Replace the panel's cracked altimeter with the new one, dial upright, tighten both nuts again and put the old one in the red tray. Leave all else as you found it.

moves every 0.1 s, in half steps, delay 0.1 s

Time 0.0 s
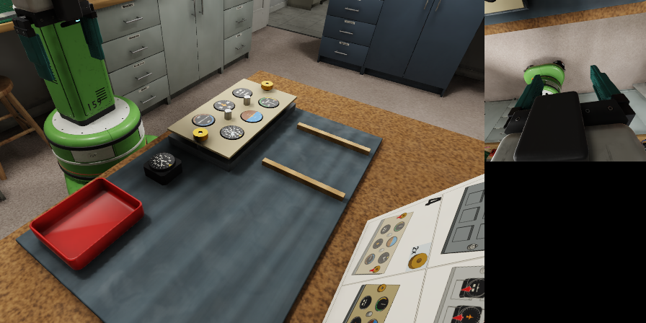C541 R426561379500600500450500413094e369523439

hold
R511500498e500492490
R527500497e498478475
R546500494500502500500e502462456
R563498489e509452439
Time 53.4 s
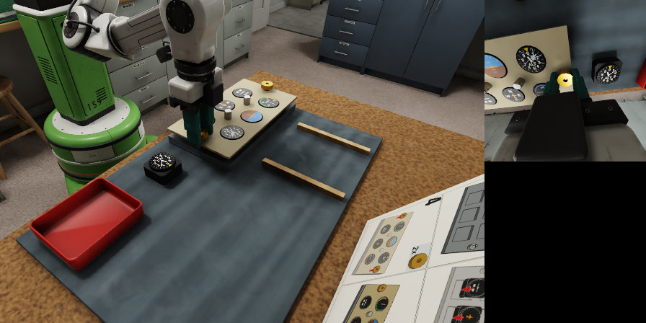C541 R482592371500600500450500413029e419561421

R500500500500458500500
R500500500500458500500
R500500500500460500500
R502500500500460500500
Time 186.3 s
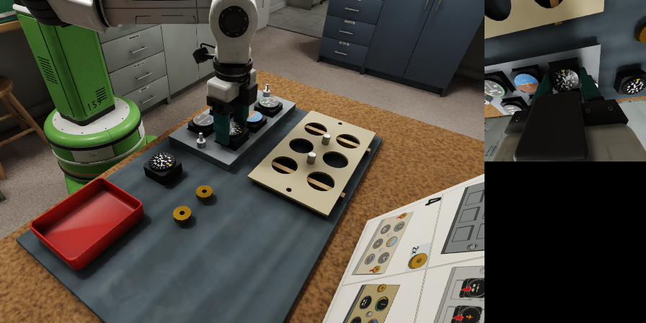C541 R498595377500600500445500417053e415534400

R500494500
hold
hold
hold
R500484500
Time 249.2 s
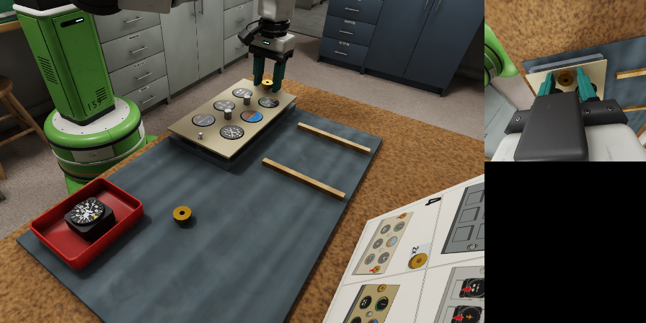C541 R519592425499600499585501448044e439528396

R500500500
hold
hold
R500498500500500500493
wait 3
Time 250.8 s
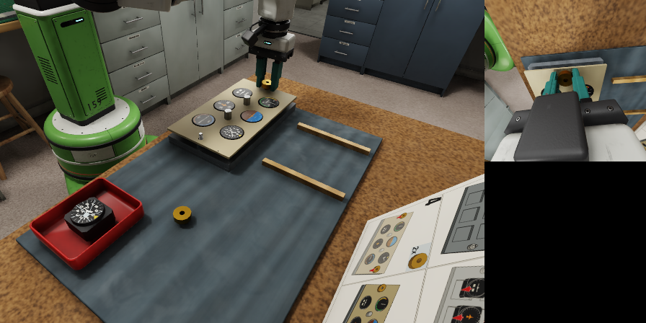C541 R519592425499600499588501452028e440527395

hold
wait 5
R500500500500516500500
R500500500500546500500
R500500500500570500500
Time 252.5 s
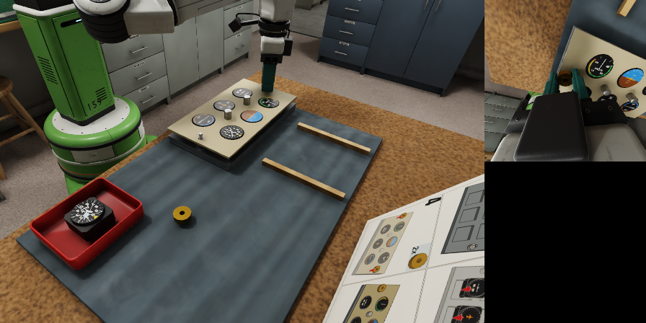C541 R519592425499600500488500401028e437544404

R500498500500580500500
R500498500500580500500
R500498500500580500500
R500498500500580500500
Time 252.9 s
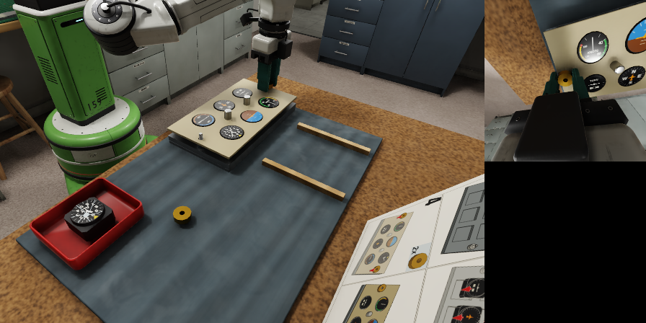C541 R519592426499600501434500425028e437553411

R500498500500580500500
R500498500500580500500
R500498500500580500500
R500498500498580500500
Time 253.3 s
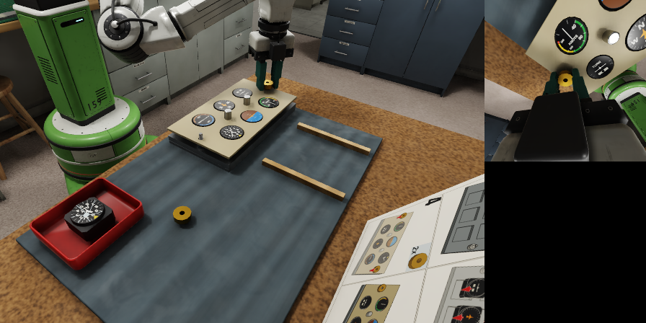C541 R519592426500600501403500475028e439562420

R500498500500580500500
R498498500500580500500
R498498500500566500500
R498498500500534500500
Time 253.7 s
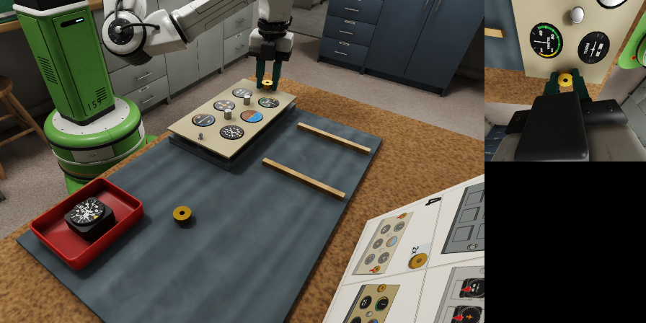C541 R519592426501600501406500534028e439564423

hold
hold
R500500500500500500516
hold
hold
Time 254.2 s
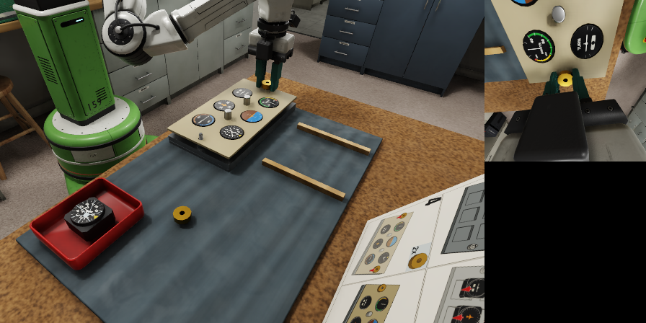C541 R519592426501600501412500548028e439564423

hold
hold
hold
hold
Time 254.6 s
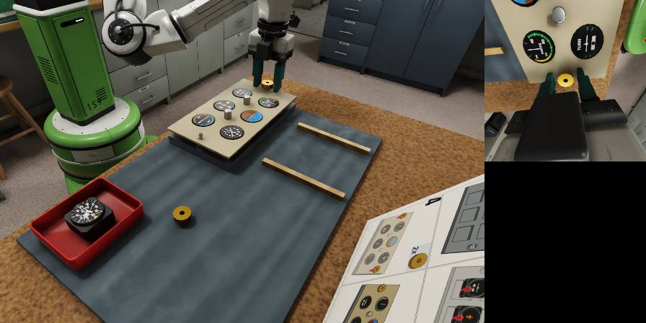C541 R519592426501600501412500548044e439564423

hold
R500498500500480500500
R500498502500436500500
R500498502500404500500
R500500500500392500500
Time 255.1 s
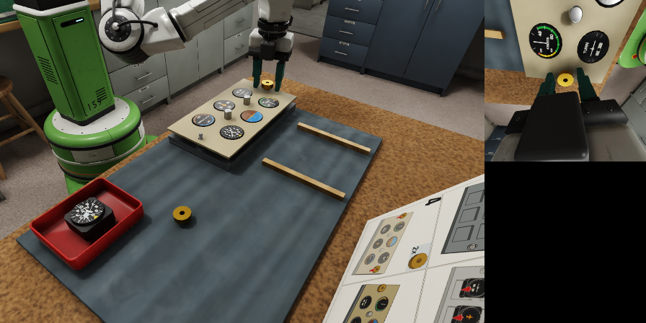C541 R519592426500600501402500519044e438562420

R500500500500390500500
R498498500502390500500
R498498500502390500500
R500498500500390500500
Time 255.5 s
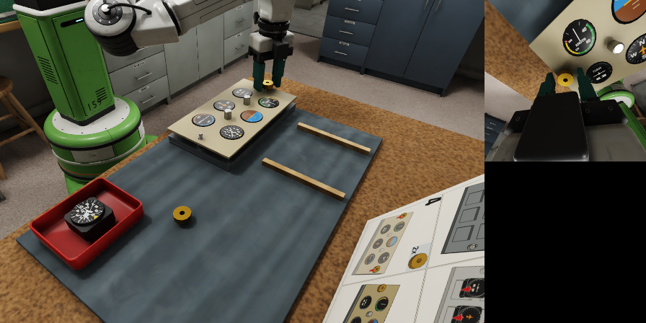C541 R519592426499600501419500442044e437553411

R500500500500392500500
R500500500502392500500
R500498500502390500500
R500498500500390500500
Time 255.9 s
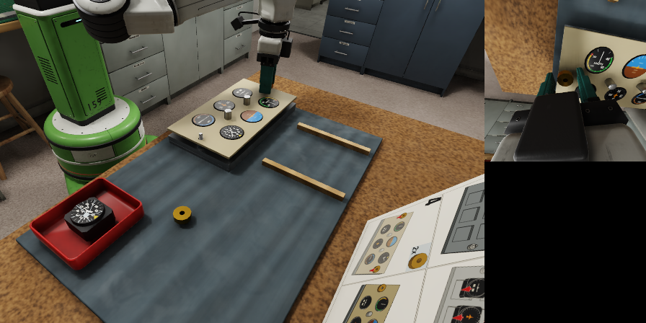C541 R519592425498600500486500401044e437543404

R500498502500390500500
R500500500500390500500
R500500500500390500500
R500498500500398500500
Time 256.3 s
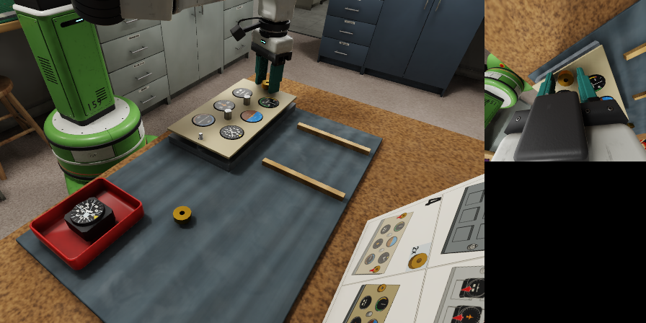C541 R519592425498600499563500423044e439533398

R500498500502436500500
hold
R500500498
hold
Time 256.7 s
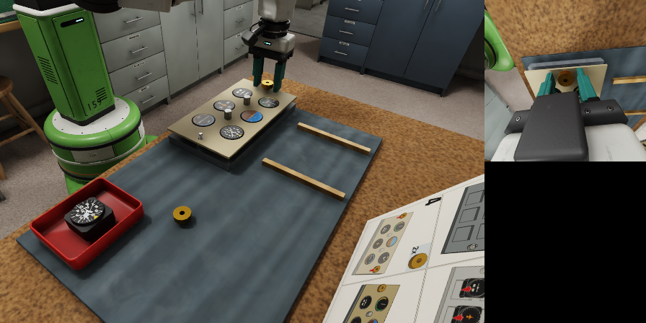C541 R519592425499600499588501452044e440527395

hold
hold
R500498500498500500493
hold
hold
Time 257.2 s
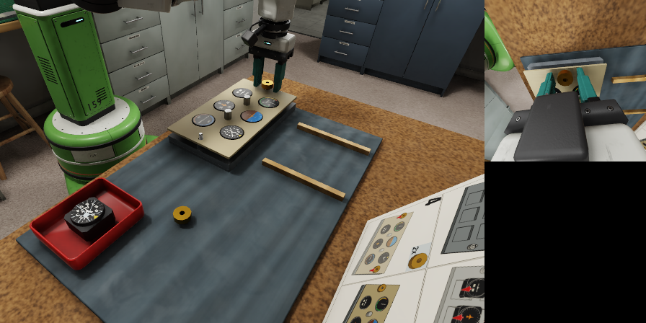C541 R519592425499600498588500452044e440527395

hold
hold
R500500500500500500493
hold
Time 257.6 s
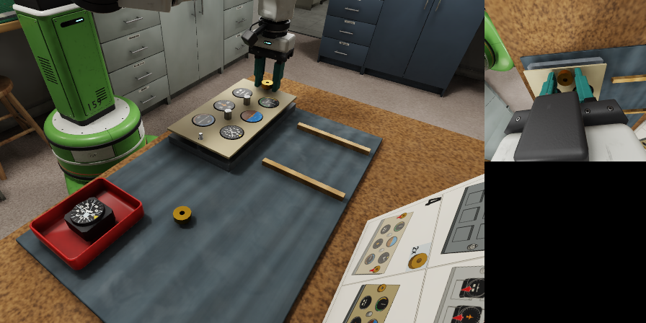C541 R519592425499600498588500452033e440527395

R500500502500500500493
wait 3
R500500500500500500493
R500500500502500500504
hold
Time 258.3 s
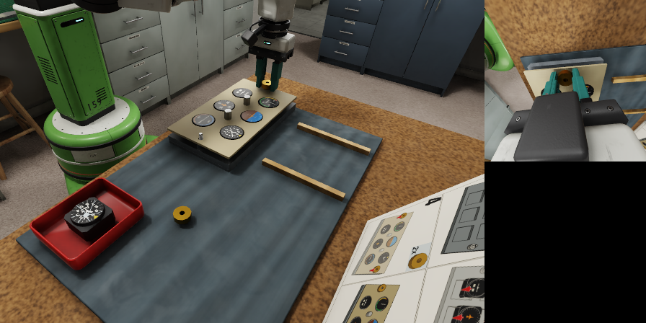C541 R519592425499600498588500452028e440527395

hold
R500500500500500500500
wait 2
R500500500500518500500
R500500500500550500500
R500500500500572500500
